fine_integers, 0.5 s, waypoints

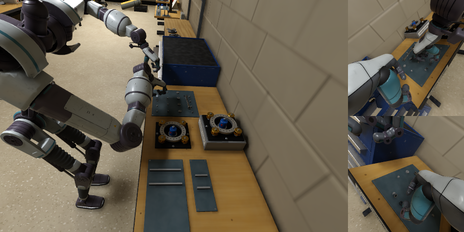R 541 299 842, -1 0 -100, 92 38 -1, 9, tips 24 37 133, 26 80 135, 9 54 93. L 493 463 944, 0 0 -100, -91 42 0, 6, tips 24 -39 134, 26 -77 136, 9 -54 93. Base. Camera 548 -707 1554, 9 74 -66, 100 -5 8
54132,29865,84173,-17421,-26051,76,919,2415,3734,13319,2640,7963,13542,853,5423,9296,49338,46343,94397,16926,-26443,-34,646,2448,-3881,13354,2621,-7720,13568,885,-5415,9261,0,0,0

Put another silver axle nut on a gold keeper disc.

54067,29790,80683,-17317,-26142,-92,965,2419,3726,13320,2652,8001,13559,852,5476,9302,49331,46334,94398,16927,-26444,-34,690,2469,-3865,13323,2610,-7706,13569,884,-5419,9276,4,4,0
